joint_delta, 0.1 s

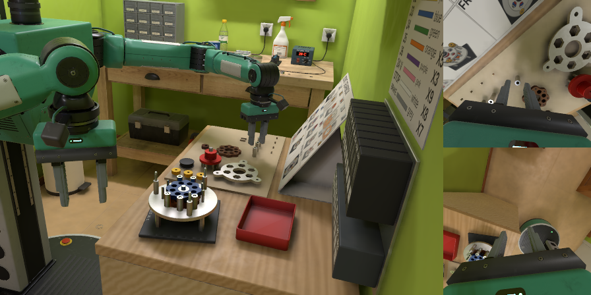R joints 89 79 -72 117 -82 106 -80, 460 -431 182, 0 0 -100, -88 -48 0, 46. L joints 85 33 -83 83 85 -93 -2, 675 183 66, 0 0 -100, -78 -62 0, 29. Torso joints 524. Camera 766 -878 503, -17 90 -41, 98 21 6

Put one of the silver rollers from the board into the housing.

L494502498504495504502497
